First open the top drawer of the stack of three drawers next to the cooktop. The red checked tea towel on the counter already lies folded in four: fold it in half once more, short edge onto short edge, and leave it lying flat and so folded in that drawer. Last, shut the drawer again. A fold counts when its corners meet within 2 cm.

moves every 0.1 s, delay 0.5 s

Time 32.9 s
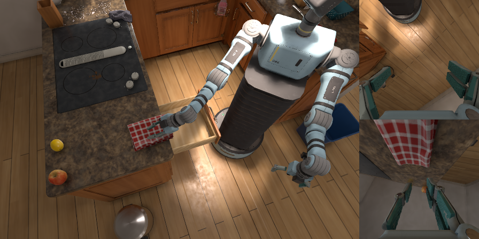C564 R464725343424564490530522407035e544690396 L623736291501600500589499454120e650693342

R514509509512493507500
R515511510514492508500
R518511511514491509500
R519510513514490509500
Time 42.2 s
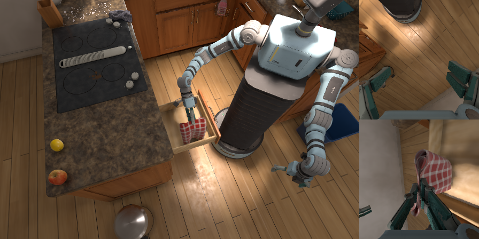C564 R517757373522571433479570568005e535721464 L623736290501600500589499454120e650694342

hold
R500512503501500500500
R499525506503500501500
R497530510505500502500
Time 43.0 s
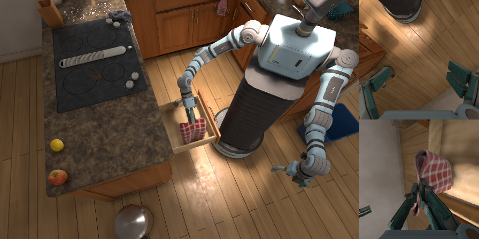C564 R517759373522572434479570568005e535722463 L623736290501600500589499454120e650694342

R492525528510500504500
R492524528510500503500
R492524528510500503500
R491525527511500504500
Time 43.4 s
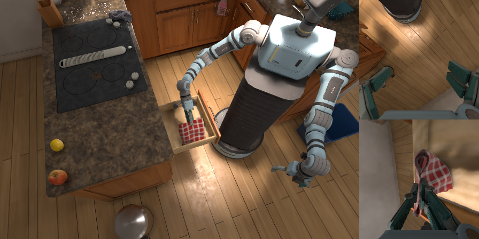C564 R515771379520577440477563574005e538724464 L623736290501600500589499454120e650694342

R491525526511500504500
R492524525511500504500
R492523524510500504500
R493521522510500504500
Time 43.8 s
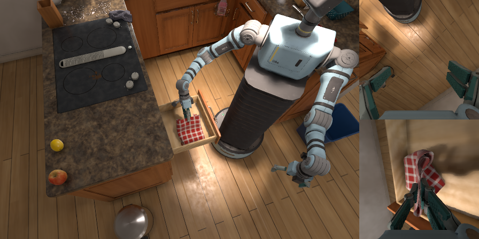C564 R512783391516585451474552582005e539724467 L623736290501600500589499454120e650694342

R494520519509500503500
R494518515508501503500
R495516511506500503500
R497510506504500502500
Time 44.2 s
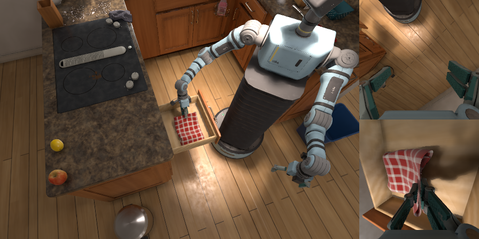C564 R508793402512592464472538588005e540725467 L623736290501600500589499454120e650694342

hold
R500500501
hold
hold
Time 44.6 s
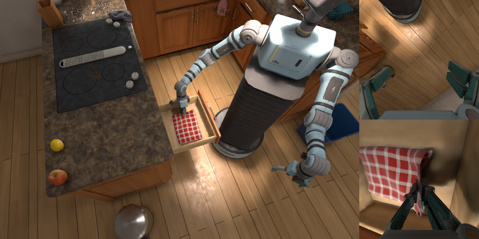C564 R505802410509597475471526592005e541727464 L623736290501600500589499454120e650694342

R500500500500500500531
hold
hold
hold
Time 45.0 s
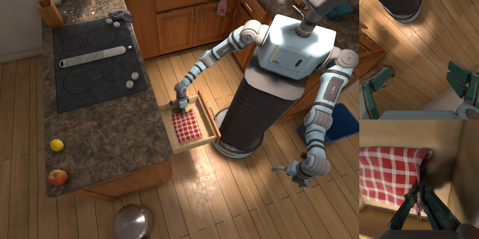C564 R504805412507597479471523593005e542728463 L623736290501600500589499454120e650694342

hold
hold
hold
hold
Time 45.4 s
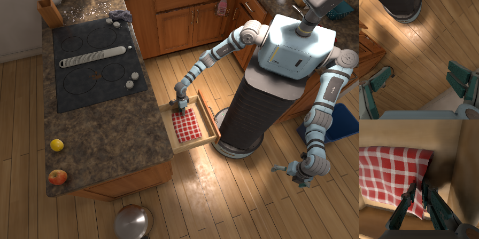C564 R504805412507597478471523593023e542727463 L623736290501600500589499454120e650694342

hold
R500488501501500500500
R500475502
R501471502501503500500
R502473502500506500500
R504477501498511500500
R506478500497515499500
